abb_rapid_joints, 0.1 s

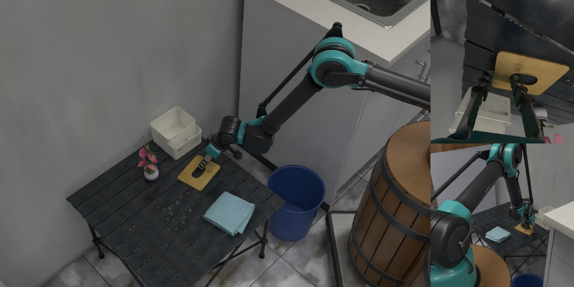R joints -75 77 153 -8 68 20, 444 739 450, 21 33 -92, -84 54 0, 40. Camera -718 691 1897, 65 1 -76, 1 -100 0
MoveAbsJ [-75.5,77.5,152.6,-7.7,67.9,19.9], vmax, fine, tool0;
g_MoveTo 40.0;

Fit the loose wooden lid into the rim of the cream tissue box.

MoveAbsJ [-75.5,78.2,152.6,-7.7,68.0,19.9], vmax, fine, tool0;
g_MoveTo 27.8;
